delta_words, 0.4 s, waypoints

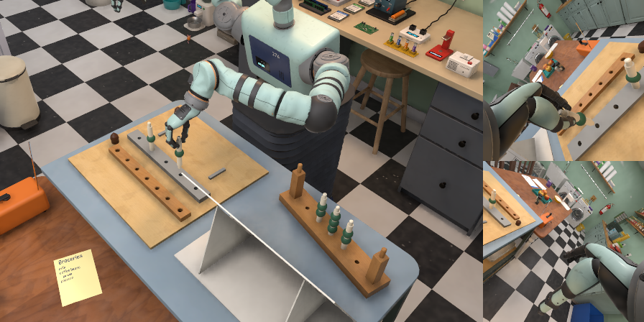R -334 701 1465, 0 100 0, -75 0 -66, 81, tips 13 -10 103, 18 89 104, 3 90 105. L -139 841 961, 0 100 0, 77 0 64, 11, tips 13 -26 105, 18 -50 106, 3 -50 105. Base. Camera 993, 2 69 73, 100 -4 0

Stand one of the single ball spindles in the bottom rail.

R right 0 L right 8 up 96 near 6 close 2t500499500i500501500m500500500 B500500500
